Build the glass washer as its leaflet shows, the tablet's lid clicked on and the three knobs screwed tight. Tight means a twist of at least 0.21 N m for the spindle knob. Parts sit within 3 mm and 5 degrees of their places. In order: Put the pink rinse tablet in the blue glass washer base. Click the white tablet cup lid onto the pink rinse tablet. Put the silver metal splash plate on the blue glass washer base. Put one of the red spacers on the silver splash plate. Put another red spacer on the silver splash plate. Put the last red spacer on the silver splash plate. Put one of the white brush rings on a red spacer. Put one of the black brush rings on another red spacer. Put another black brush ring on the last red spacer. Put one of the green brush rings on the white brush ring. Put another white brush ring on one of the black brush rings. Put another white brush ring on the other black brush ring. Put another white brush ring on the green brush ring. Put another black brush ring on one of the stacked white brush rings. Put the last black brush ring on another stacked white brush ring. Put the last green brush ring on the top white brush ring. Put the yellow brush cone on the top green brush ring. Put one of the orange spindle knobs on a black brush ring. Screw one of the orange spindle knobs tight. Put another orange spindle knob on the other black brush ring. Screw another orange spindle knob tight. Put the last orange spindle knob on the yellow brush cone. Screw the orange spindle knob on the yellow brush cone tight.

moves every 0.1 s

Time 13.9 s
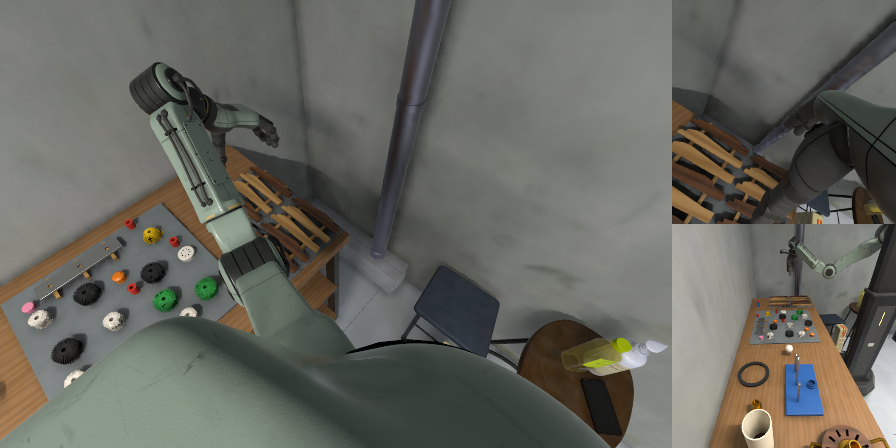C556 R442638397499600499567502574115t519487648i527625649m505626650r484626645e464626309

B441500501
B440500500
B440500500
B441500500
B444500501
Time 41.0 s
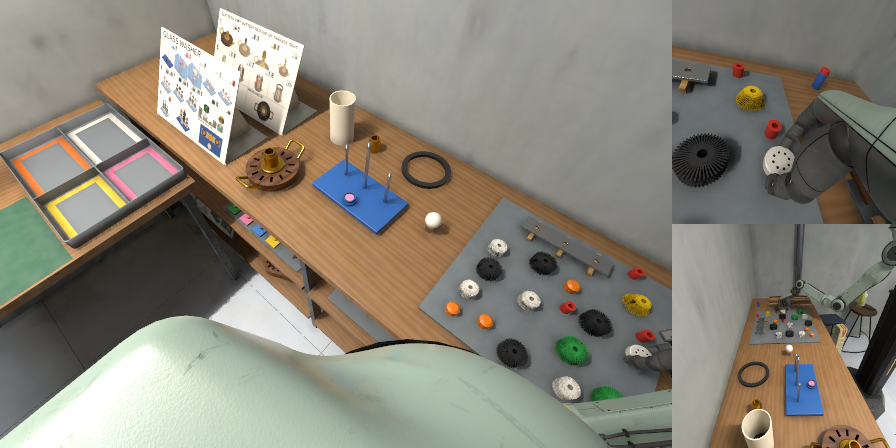C556 R669685290490597524595502532024t519525649i520585650m508552584r487549575e564651249

R486477510t501513498m500500496r500501497
R474483520
R465490526i502487497m500500496r500501497
R459493528
R455495528500499501500m500501497r500501497
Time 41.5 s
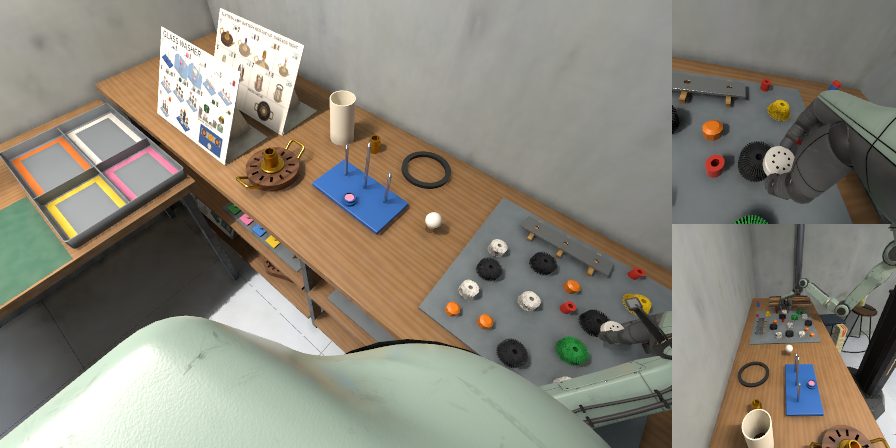C556 R652676302491597524595501532024t519525649i520585650m508552578r487550570e554656252

R453496528
R453498527500499501500
R452499527m500501499r500501499
R454497528
R455495528
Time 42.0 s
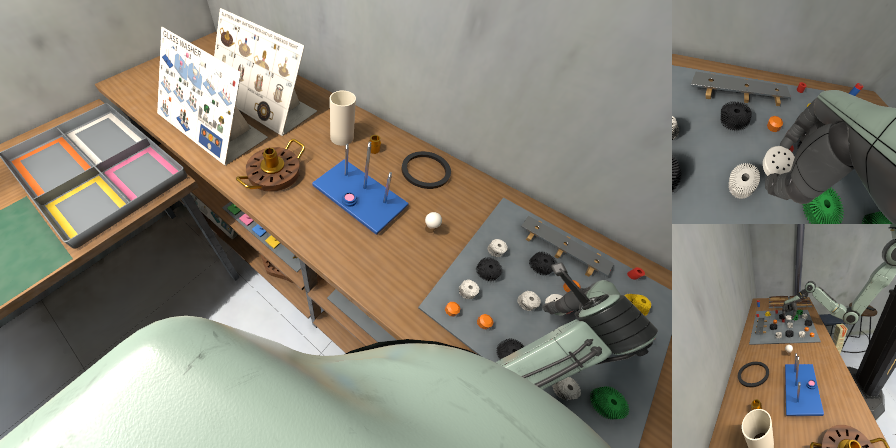C556 R628675316491597523595501533025t519525649i520585650m508554576r487551568e537663254

R455495528
R454496528500499501500
R454496528
R454496528
R454497527
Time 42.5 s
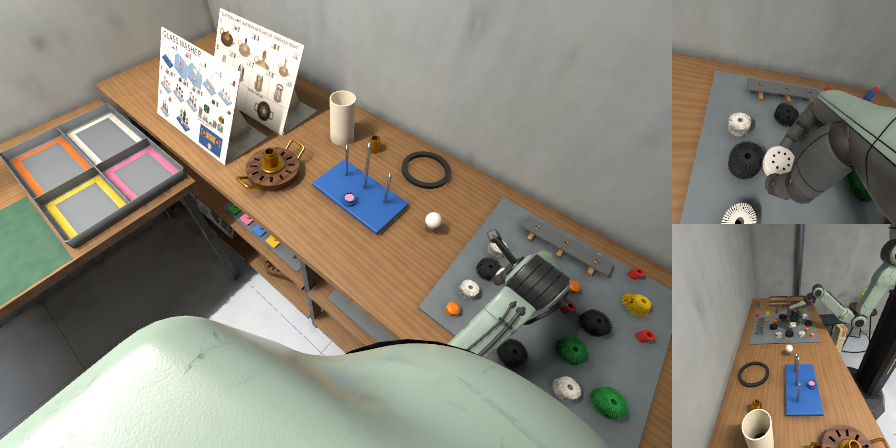C556 R599672333491597523594501533025t519525649i520585650m508554576r487551568e525665255

R454498527
R455498527
R456500526500499501500
R456500526
R455500527
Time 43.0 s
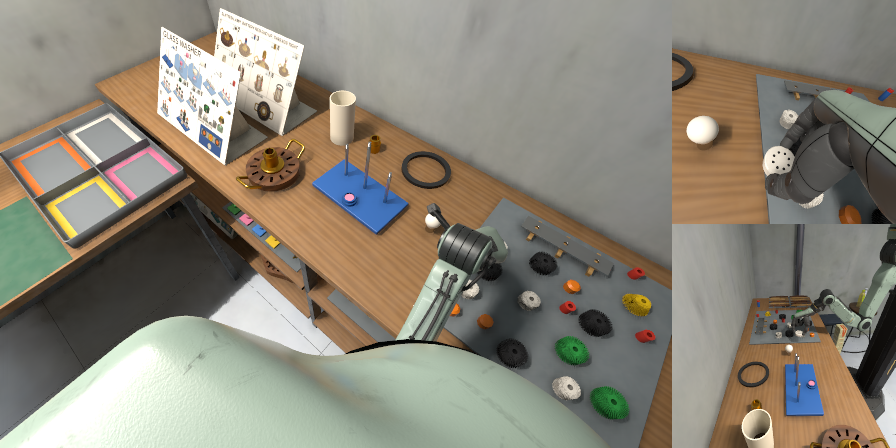C556 R576672346491597523594501533025t519525649i520585650m508554576r487551568e518666256

R456501529
R457501531
R457502531501499501500
R456503531
R457501532500499500500
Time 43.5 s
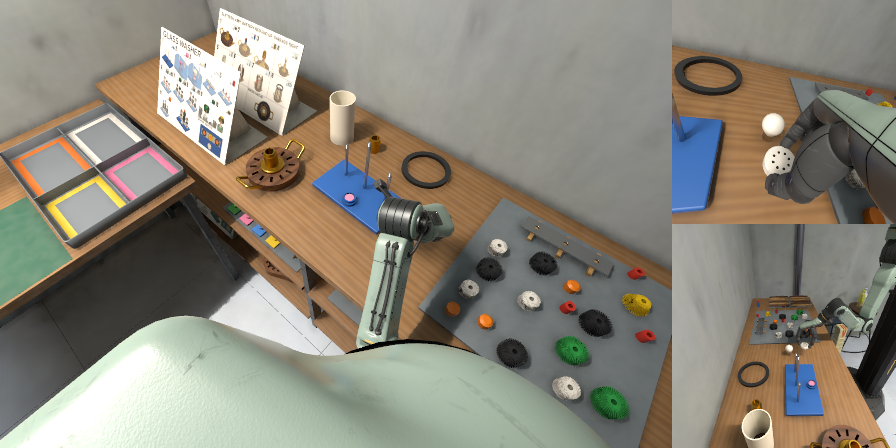C556 R551673362490597524594501534025t519525649i520585650m508554576r487551568e513665263

R458501534
R460503536500499501500
R461505537
R462504537
R462503538
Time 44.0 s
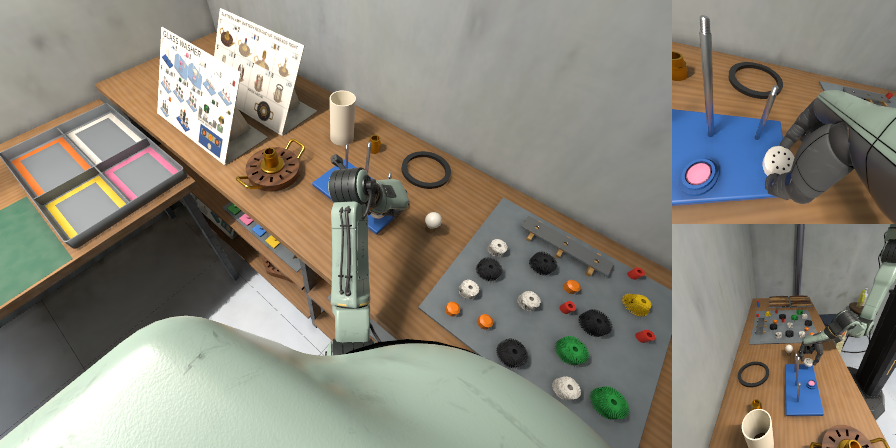C556 R526675384490597523594501534025t519525649i520585650m508554576r487551568e508661278

R462504537
R464505535
R471504528501499501500
R479503521
R490501511
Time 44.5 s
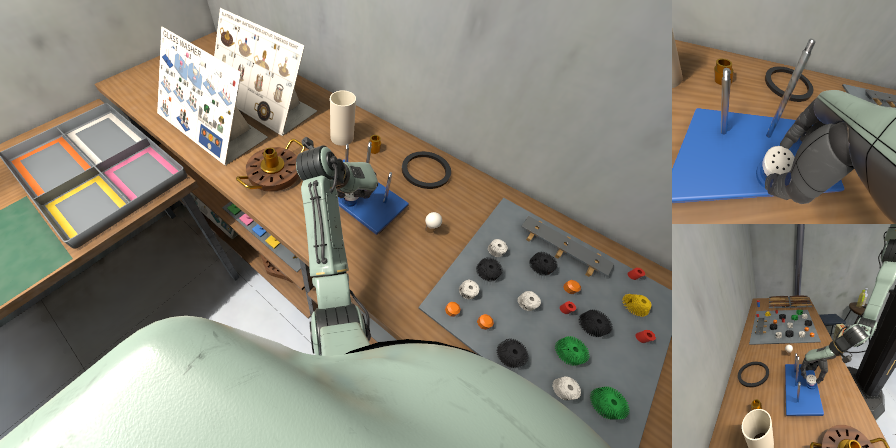C556 R511677399490597523594502535025t519525649i520585650m508554576r487551568e501654291

hold
hold
hold
R499502499
R498503498
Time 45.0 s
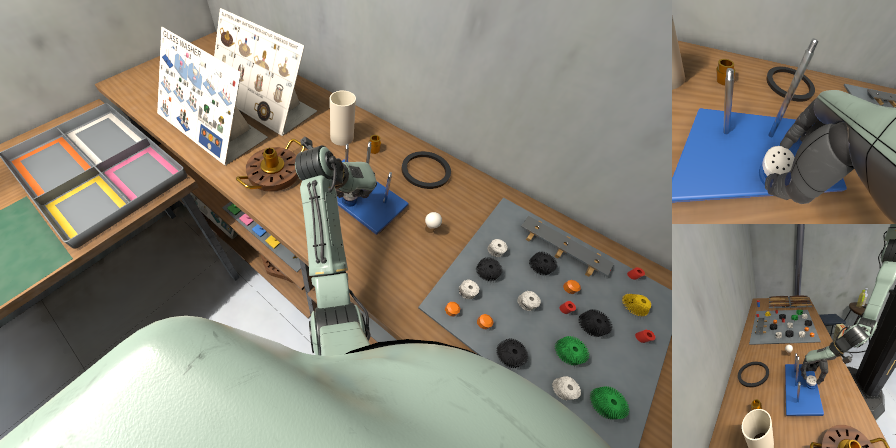C556 R510678400489597523594502535025t519525649i520585650m508554576r487551568e501654291

R499505499
R500506500
R500506500
R500505500
R500503501
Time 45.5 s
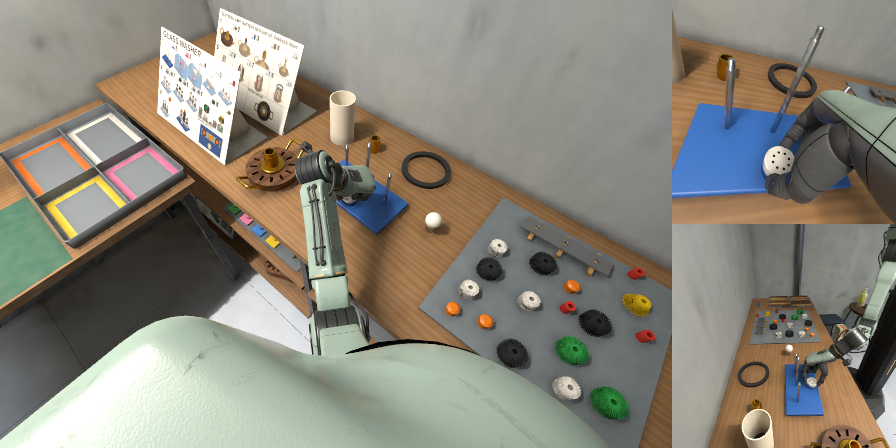C556 R509680400489597523594502535025t519525649i520585650m508554576r487551568e501655290

R499501502
hold
R499499500
R499500499
R500501498
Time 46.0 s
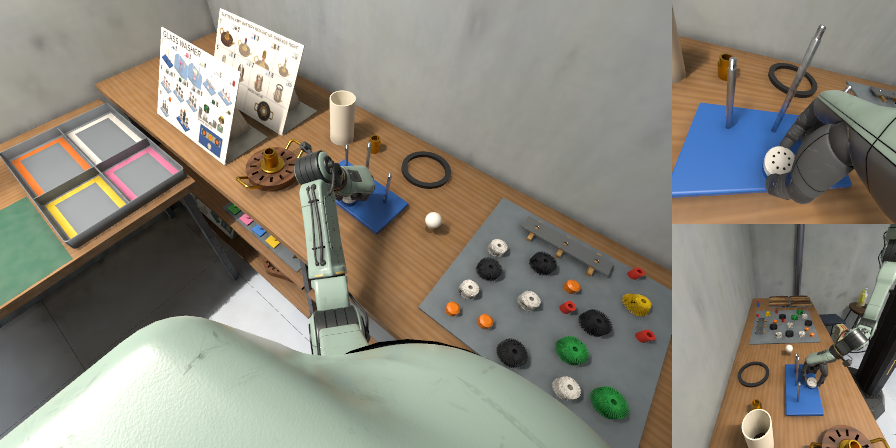C556 R509681400489597523594502535025t518525649i520585650m508554576r487551568e501654290

R501501498
R502500499
R502500500
R501500501
R499500501
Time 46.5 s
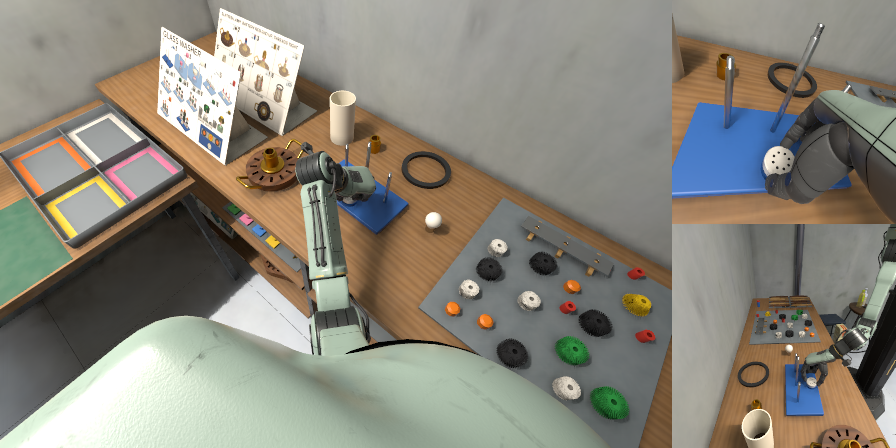C556 R510681400489597523594502535025t519525649i520584650m508554576r487551568e501655290

R498500501
R499501500
R500502499
Rt502514498i501488498
R500501500
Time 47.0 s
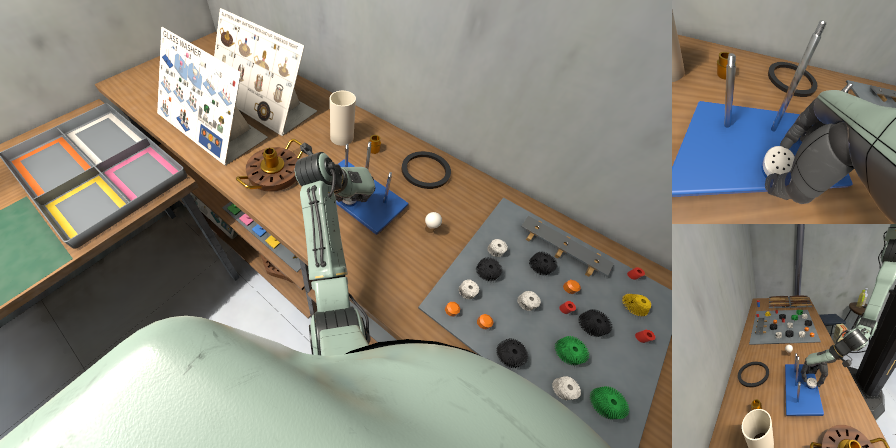C556 R509681400489597523594502535025t519525649i520585650m508554576r487551568e501655290

hold
Rt502509498i501491498
Rt502508499i501492499
R500503500t502513497i502487497m500500501r500500501
R499505500t502519496i503481496
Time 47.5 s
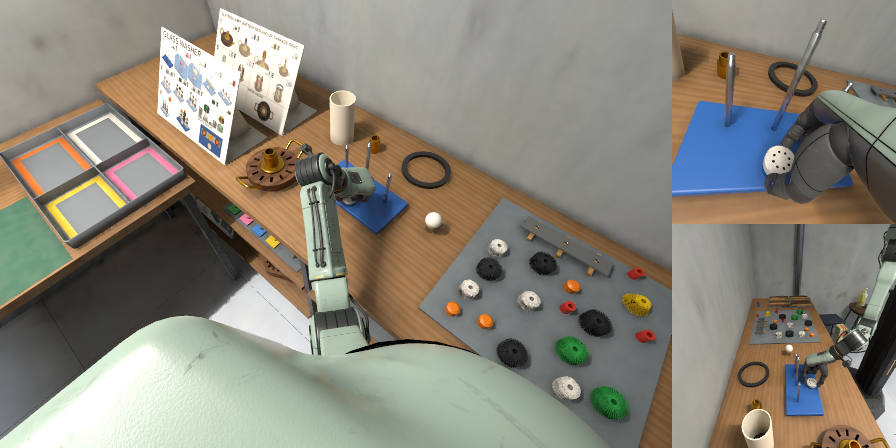C556 R509682400489597524594502535025t520525649i520585650m508554576r487551568e501655290

R499507500t502524494i504477494
R500509500t502527493i504474492m500500499r500500499
R500512500t502530492i504470491
R500513500t503534490i505467489
R500512500t503537488i506464487
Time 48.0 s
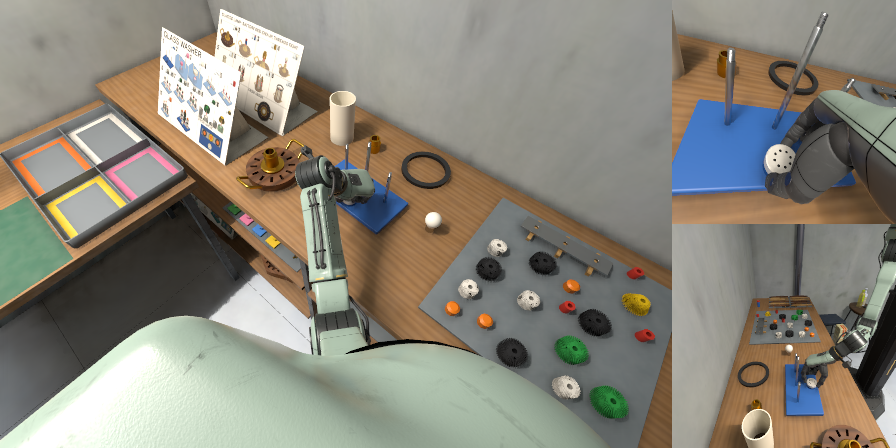C556 R509683400489596525594502535024t520526648i520584649m508554576r487551568e501655290

R500511500
Rt503537488i506465488
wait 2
R500506500
R500502501
R500502501
R500502500
